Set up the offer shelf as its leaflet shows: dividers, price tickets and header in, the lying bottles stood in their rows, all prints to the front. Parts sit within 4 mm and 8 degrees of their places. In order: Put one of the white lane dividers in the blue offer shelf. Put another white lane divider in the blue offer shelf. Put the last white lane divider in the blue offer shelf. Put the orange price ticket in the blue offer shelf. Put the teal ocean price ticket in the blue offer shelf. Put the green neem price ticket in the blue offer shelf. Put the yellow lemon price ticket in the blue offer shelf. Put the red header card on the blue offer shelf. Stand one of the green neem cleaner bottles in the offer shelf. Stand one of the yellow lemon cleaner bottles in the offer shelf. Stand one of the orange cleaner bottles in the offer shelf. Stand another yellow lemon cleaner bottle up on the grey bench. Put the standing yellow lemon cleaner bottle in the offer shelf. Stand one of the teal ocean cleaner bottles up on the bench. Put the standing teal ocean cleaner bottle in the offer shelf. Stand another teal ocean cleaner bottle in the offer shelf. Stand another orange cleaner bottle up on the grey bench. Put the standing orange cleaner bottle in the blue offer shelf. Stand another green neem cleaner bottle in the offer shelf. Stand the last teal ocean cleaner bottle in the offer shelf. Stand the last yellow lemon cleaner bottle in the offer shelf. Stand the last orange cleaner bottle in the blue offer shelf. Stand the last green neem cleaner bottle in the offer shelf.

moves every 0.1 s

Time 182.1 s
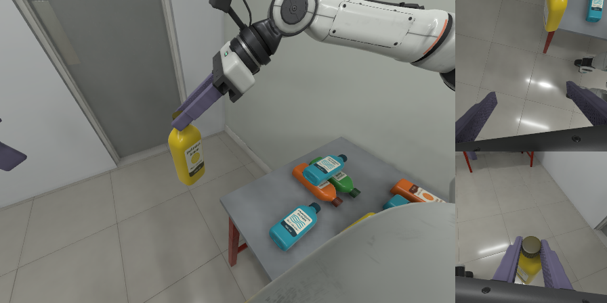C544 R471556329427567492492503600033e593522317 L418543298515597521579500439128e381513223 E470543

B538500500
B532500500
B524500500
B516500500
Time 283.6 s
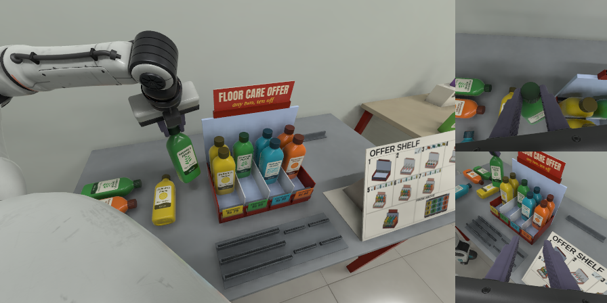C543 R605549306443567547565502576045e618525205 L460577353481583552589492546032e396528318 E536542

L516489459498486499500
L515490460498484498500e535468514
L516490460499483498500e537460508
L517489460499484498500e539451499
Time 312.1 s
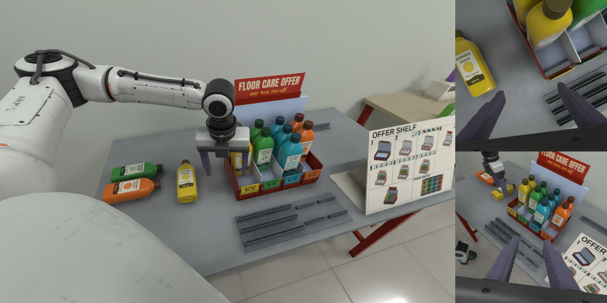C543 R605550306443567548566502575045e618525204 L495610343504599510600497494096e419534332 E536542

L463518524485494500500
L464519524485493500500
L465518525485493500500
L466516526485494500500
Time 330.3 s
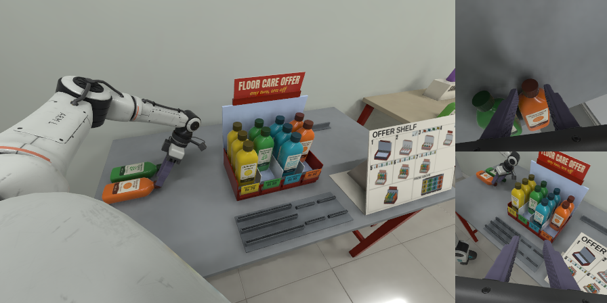C543 R605549306443567548566502575045e618525204 L430641359449580468525478406048e423546334 E536542

L493513496
L495510497
L496506498
L497503499
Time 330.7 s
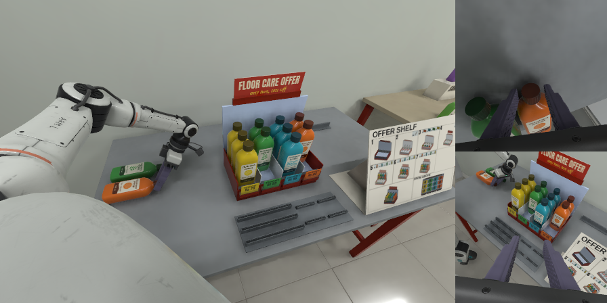C543 R605549306443567548566502575045e618525204 L428645358449580468525477406048e422548333 E536542

hold
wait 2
L500500500500500500460
L500500500500500500460
L500500500500500500460
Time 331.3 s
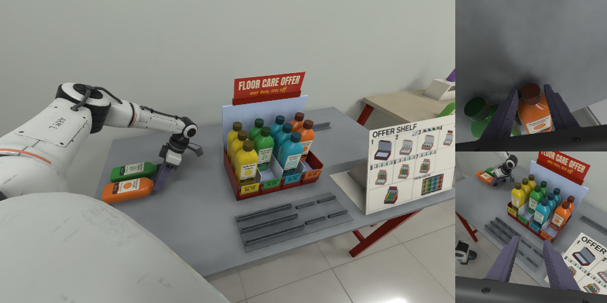C543 R605549306443567548566502575045e618525204 L427646357449580468525478406047e422548333 E536542

L500500500500500500460
L500500500500500500490
L500500500500500500490
L500500500500500500490
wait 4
L500498500501500499500
L500495500501500497500
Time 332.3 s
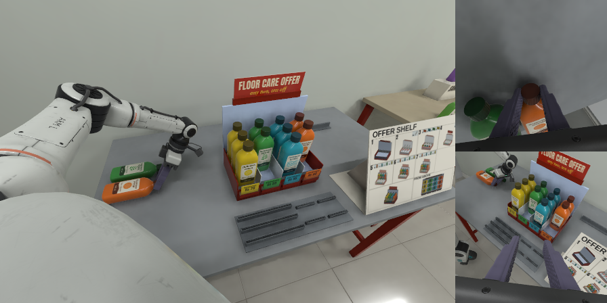C543 R605549306443567548566502575045e618525204 L427646357450580468524478406032e421548333 E536542

L500490499501500494500
L501486499502500492500
L504481498503500489500
L507476497504500486500
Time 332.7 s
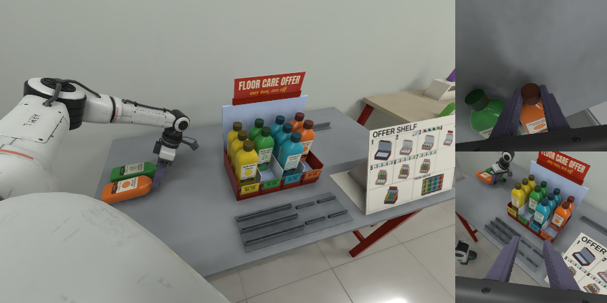C543 R605549306443567548566502575045e618525204 L428640357460587471521478405032e411543329 E536542

L508475496504499485500
L510476496503499485500
L512477495502500486500
L513477494503500486500
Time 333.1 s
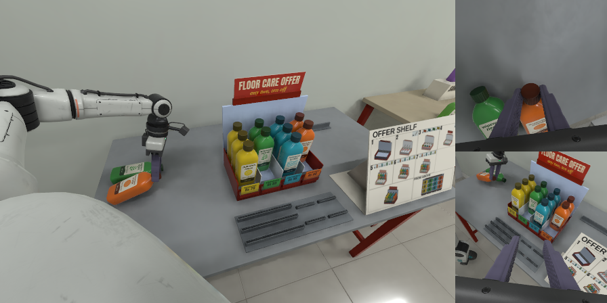C543 R605549306443567548566502575045e618525204 L432630355482596477516480403032e396540319 E536542

L514477493503500486500
L515477492503500486500
L515479492503500486500
L516480492503500486500
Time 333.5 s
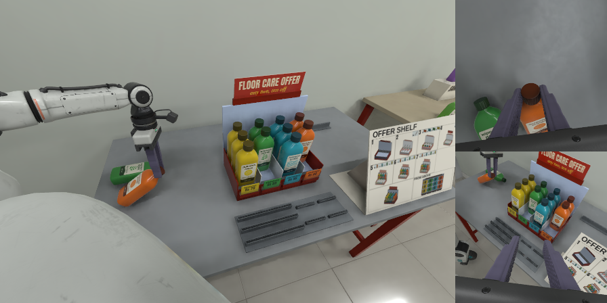C543 R605549306443567548566502575045e618525204 L439620352505598483512483402032e386541309 E536542

L516481491503500487500
L516482491503501487500
L515484489503502486500
L514485489503503486500
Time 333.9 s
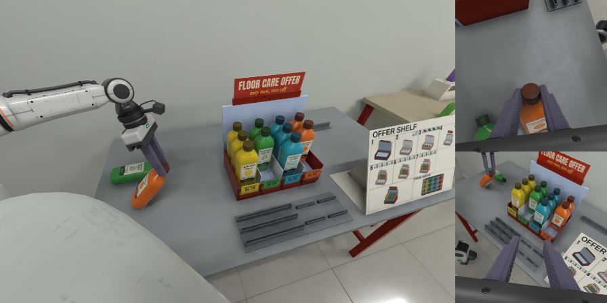C543 R605549306443567548566502575045e618525204 L446613348527596488507486401032e379543299 E536542

L512486489502503486500e490510480
L511487490502503486500
L509489490503503487500
L506490490503503487500
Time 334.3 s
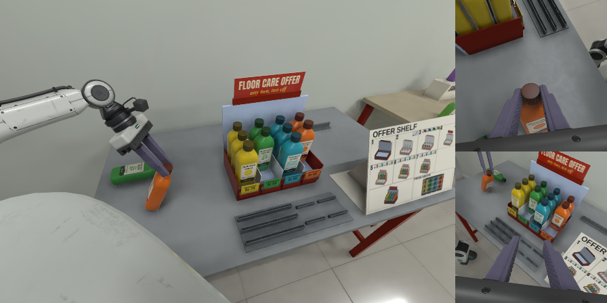C543 R605549306443567548566502575045e618525204 L451608343547588491499490400032e375547289 E536542

L503492491502504488500
L501493494501503489500
L500495496500502493500
L500497497500501496500
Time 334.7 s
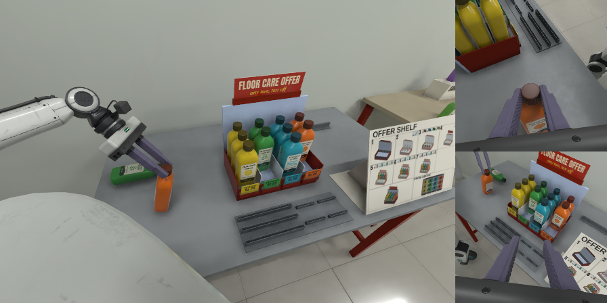C543 R605549306443567548566502575045e618525204 L452606341561579491494493400032e373550283 E536542

hold
hold
hold
L500495499500501500500
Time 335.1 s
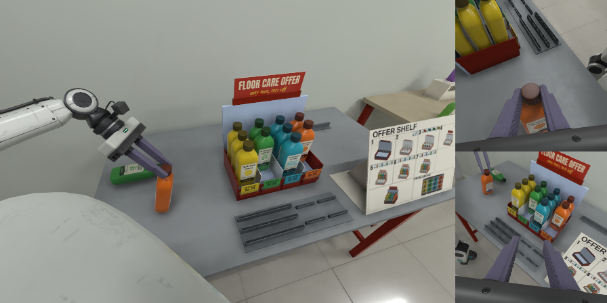C543 R605549306443567548566502575045e618525204 L452605340562578491493493400032e372551282 E536542

L501489498500501499500
L502480499501502498500
L505473498501503497500
L513466496501503496500
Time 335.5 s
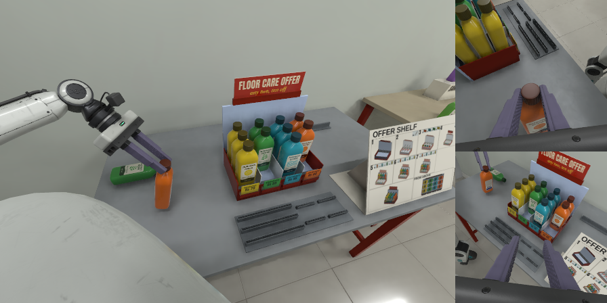C543 R605549306443567548566502575045e618525204 L453598340564576489490495401032e372550282 E536542

L521463493500502496500e503502508
L531468492500501497500
L539475493
L543480494500497499500
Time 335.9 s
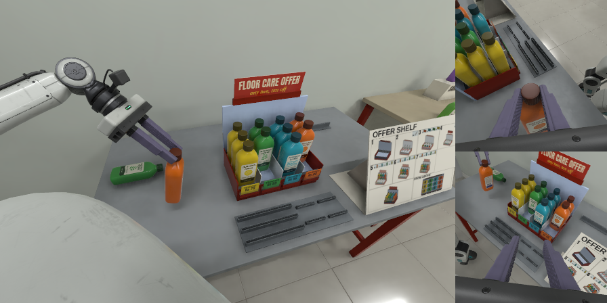C543 R605549306444567548566502575045e618525204 L466585337566574489488495401032e374549288 E536542

L544482495500494499500
L544481496500493499500
L543481496500491499500
L543482497500489500500
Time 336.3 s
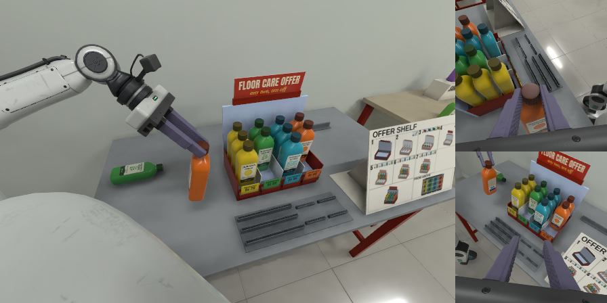C543 R605549306444567548566502575045e618525204 L485577335568573496499495400032e378545297 E536542

L543482497500489500500
L544482497501488499500
L544483497501487499500
L544487500500487499500
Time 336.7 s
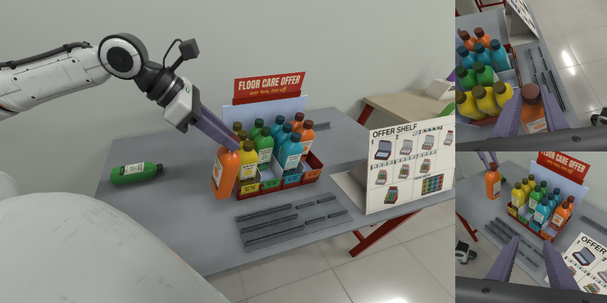C543 R605549306444567548566502575045e618525204 L505571333567573509517496401032e387538311 E536542

L545491505500487499500e537476533
L545497509500485499500
L543499513500484499500
L541501512500484500500
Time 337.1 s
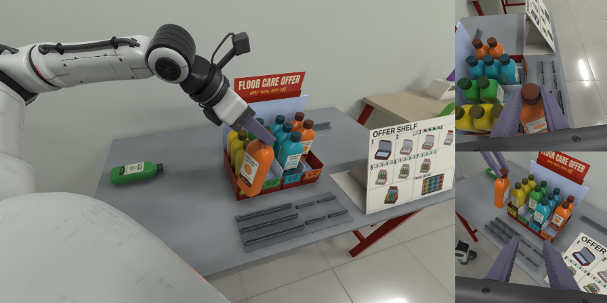C543 R605549306444567548566502575045e618525204 L524569336565572523537496407032e405528324 E536542

L538500512500483500500
L536499512501483499500
L535499512501483499500
L534499511501483499500
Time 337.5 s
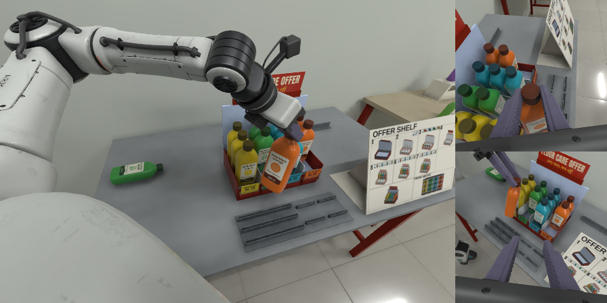C543 R605549306444567548566502575045e618525204 L541570341558572539559497419032e428521333 E536542

L533499511501483499500
L532499511501483499500e554489500
L532499512502483499500
L532498512502483499500
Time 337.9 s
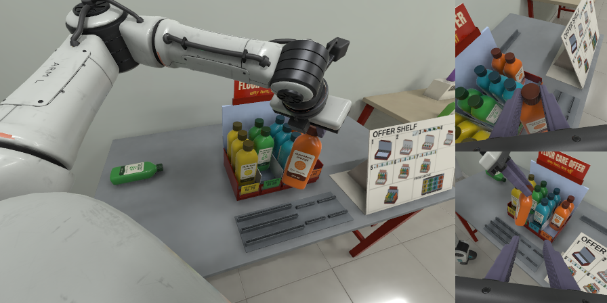C543 R605549306444567548566502575045e618525204 L556570346547570554577497436032e453516333 E536542

L531499511502483499500
L531499511502483499500
L532499511502483500500e553500481
L533499511503483500500
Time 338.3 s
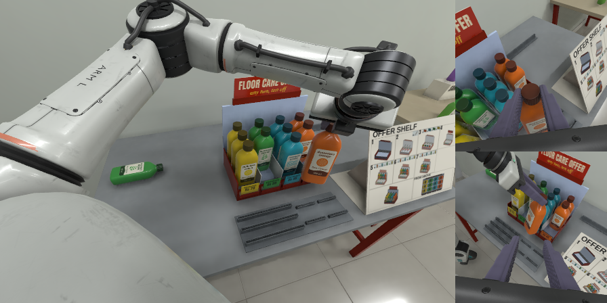C543 R605549306444567548566502575045e618525204 L571571350532569565591498458032e477517327 E536542

L532499512503484499500
L524500517504484499500
L514499523504484500500
L501500527505485500500
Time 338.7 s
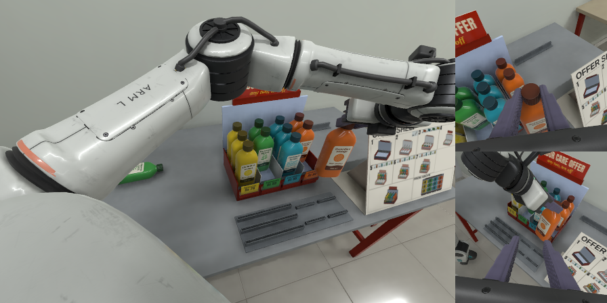C543 R605550306444567548566502575045e618525204 L582572356515565574598499481032e497522315 E536542

L492500529505487500500
L487500528505489501500
L489499523505491501500
L492499517504493500500
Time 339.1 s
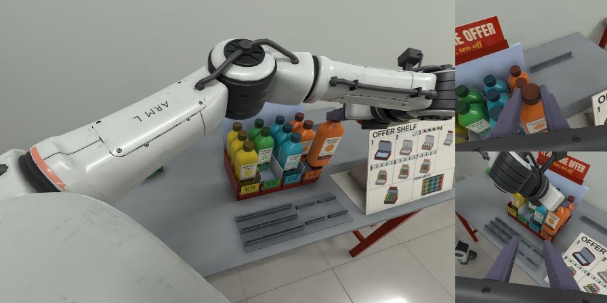C543 R605549306444567548566502575045e618525204 L579573367502560580600500498032e502526311 E536542

L494499513503495500500
L495499509502497501500
L497498505501498501500
L499498502501499500500
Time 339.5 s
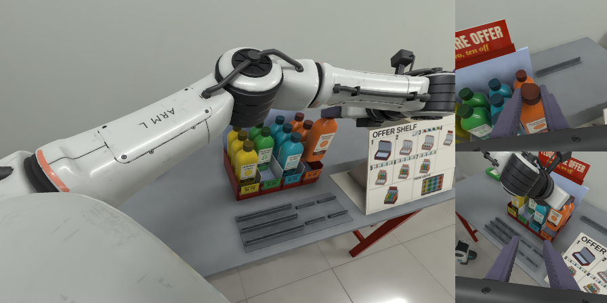C543 R605549306443567548566502575045e618525204 L577573372496558581600501504032e504528309 E536542

L499498500
hold
hold
L500501502501499500500
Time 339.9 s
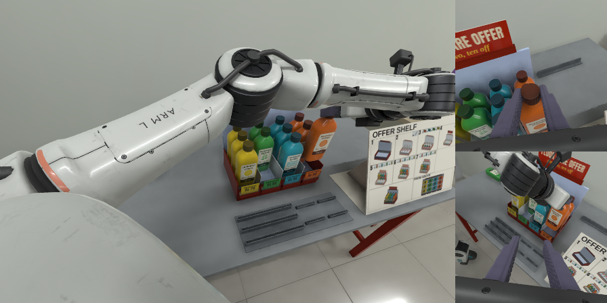C543 R605549306443567548566502575045e618525204 L576573372497558582600501504032e504528310 E536542

L499506505e503503497
L498516507501499500500
L497524507
L498530504
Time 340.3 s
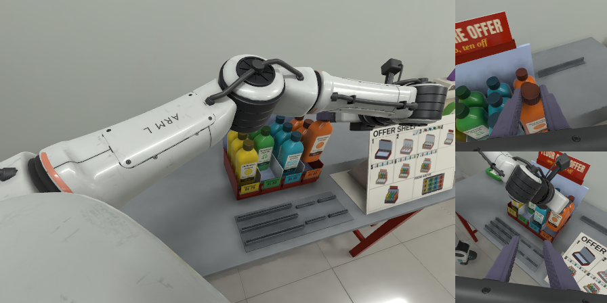C543 R605549306443567548566502575045e618524204 L576579375495557582600500505032e504531309 E536542

L499530501
L500525500
L500519500
L500512500
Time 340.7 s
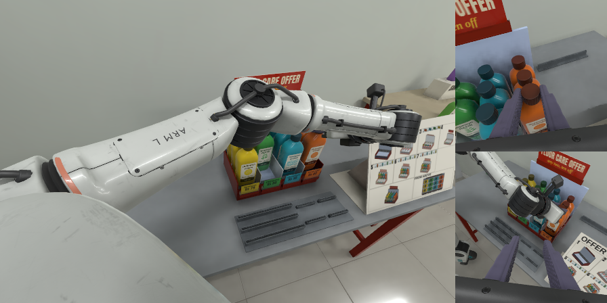C543 R605549306443567548566502575045e618524204 L576591376495557582600501505032e505538309 E536542

L500507499
L500502499
L500500499
hold
hold
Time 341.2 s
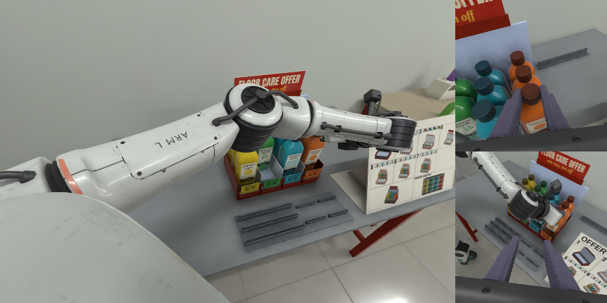C543 R605549306443567548566502575045e618524204 L576593376495557582600501505032e505539309 E536542

L500499499
L500499498
L500500498
L500500499
L500500500
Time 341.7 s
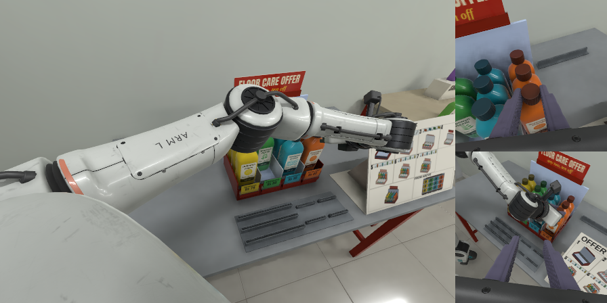C543 R605549306443567548566502575045e618524204 L576594375495557582600501505032e506540309 E536542

hold
hold
L500499500500500500518
hold
hold
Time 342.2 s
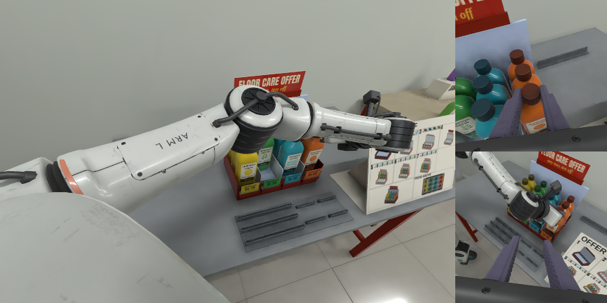C543 R605549306443567548566502575045e618524204 L576594376495558582600501505032e506540309 E536542

L500499499
hold
hold
hold
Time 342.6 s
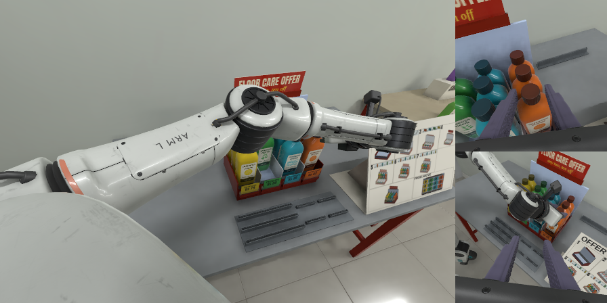C543 R605549306443567548566502575045e618524205 L576594376495557582600501505050e506540309 E536542

hold
L500497496e500493499
L500491492
L500481486
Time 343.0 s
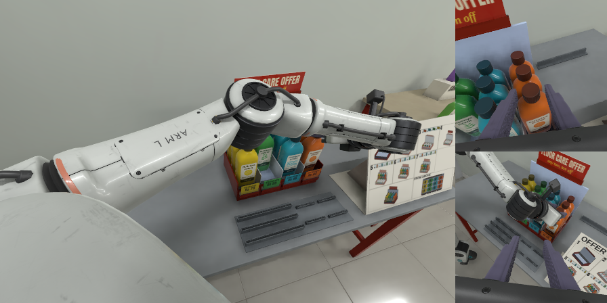C543 R605549306443567548566502575045e618525205 L576592373495557582600501505050e506538309 E536542

L497476481499500501500
L483478484496504504500
L466484489493508507500
L455489494491510509500
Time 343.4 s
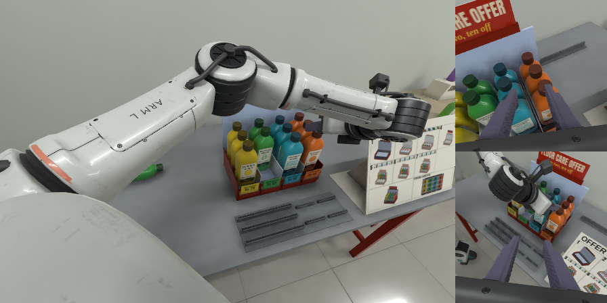C543 R605549306443567548566502575045e618525204 L566583367498562578600508496050e496528317 E536542

L452492496490510510500e450476530
L451494496489510510500
L451495496489511510500
L451494496490511511500
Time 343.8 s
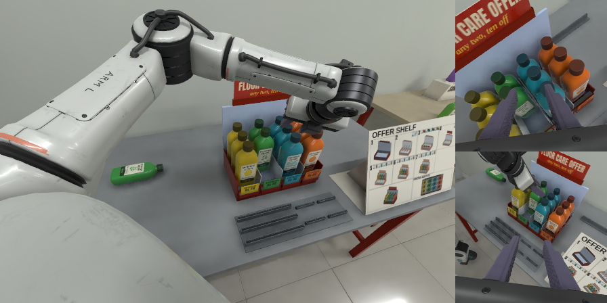C543 R605550306443567548566502575045e618525204 L545581365501573568595520477050e474520329 E536542

L451493497490510511500e452487510
L450493497489510511500
L450494497489510511500
L450497499489510511500
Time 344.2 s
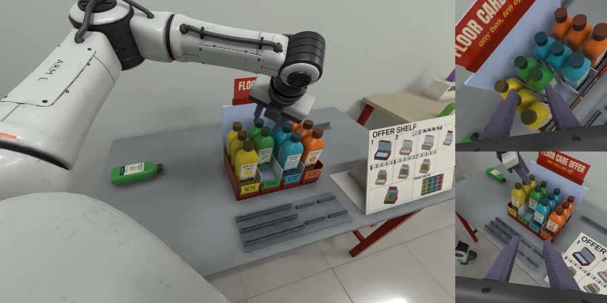C543 R605549306443567548566502575045e618525204 L524577363499582557586529459050e452515333 E536542

L450501501489510511500
L450507503489509511500
L451512505489508511500e463506498
L452516508489508511500
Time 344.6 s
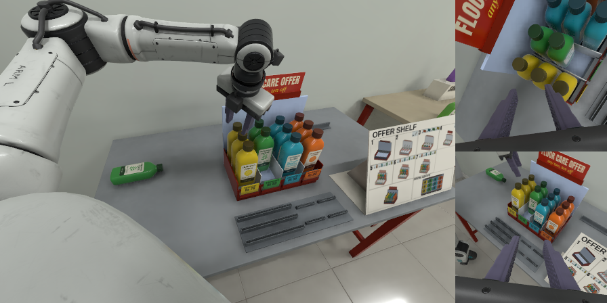C543 R605549306443567548566502575045e618525204 L503581365493590543574534442050e434518333 E536542

L453519509489507511500
L454522510489506511500
L455522511489506511500
L456523511490506511500e484508497
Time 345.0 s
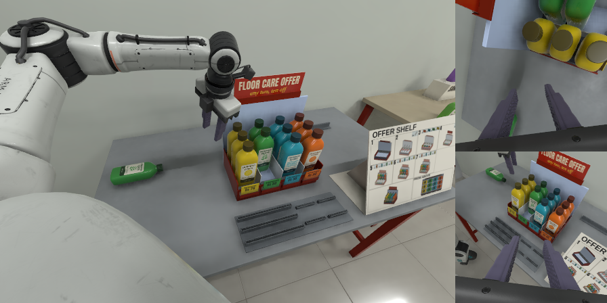C543 R605550306443567548566502575045e618525204 L482591369482594529562534429050e422523332 E536542

L456523511490506511500
L456522511490506511500
L455521511490506511500
L455520511490506510500
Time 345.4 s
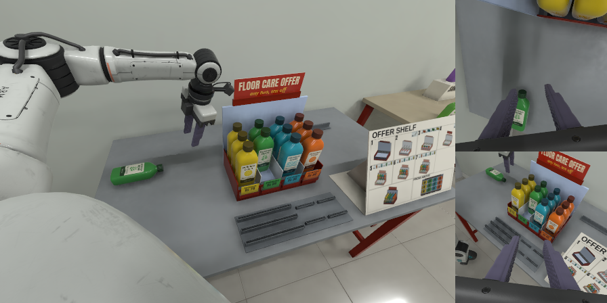C543 R605550306443567548566502575045e618525204 L463600374469594517550531419050e417528330 E536542

L455520511490506510500
L456520511490506511500
L456521511490507511500e501505501
L457524510489507511500
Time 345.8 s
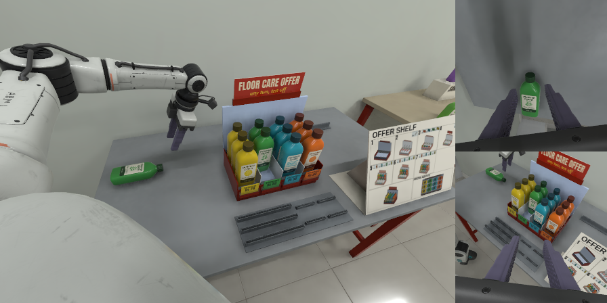C543 R605550306444567548566502575045e618525204 L443609379456589505537524410050e415531330 E536542

L460526509489506510500
L466532506488505510500
L472536504487504509500
L481534502489503507500
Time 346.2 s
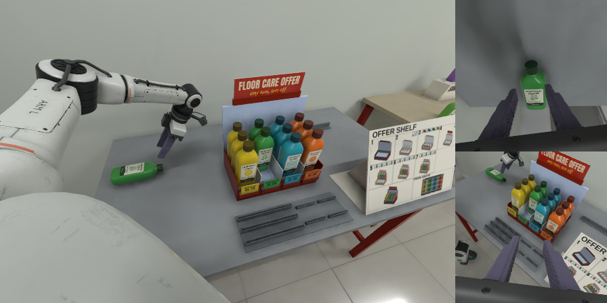C543 R605549306444567548566502575045e618525204 L429624381443582492529510405050e422537333 E536542

L489528500492502505500
L494519500495502503500
L497512500497501501500
hold
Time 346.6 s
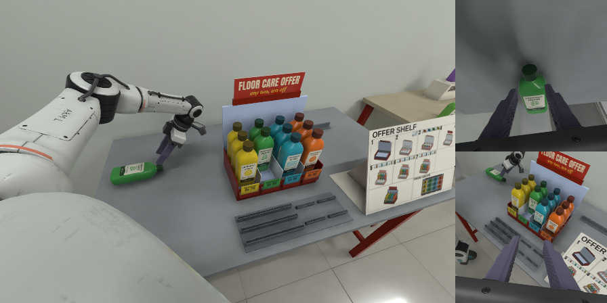C543 R605549306444567548566502575045e618525204 L427631381440579486527504404050e429543335 E536542

L500501500
L500500500500500500500
hold
hold
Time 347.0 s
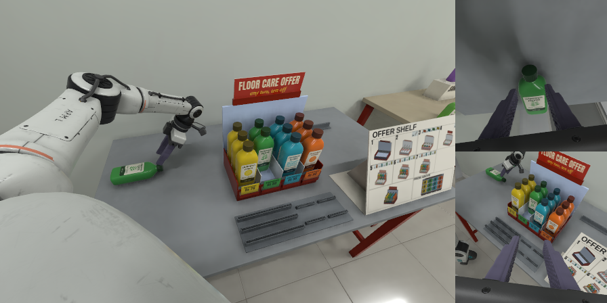C543 R605549306443567548566502575045e618525204 L427631381440579486526503404050e429544335 E536542

L500502500
L500505500
L499510501
L499515501500500501500
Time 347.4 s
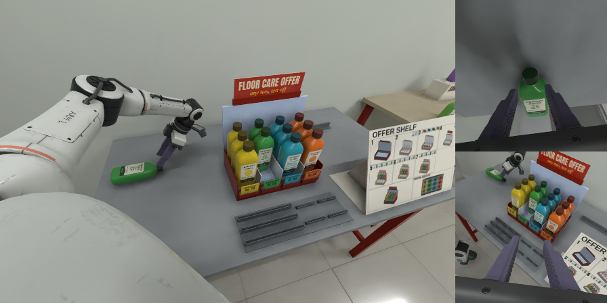C543 R605549306443567548566502575045e618525204 L426634381440579486527503404050e430545335 E536542

L499517500
L499518500
L496517500
L495516499
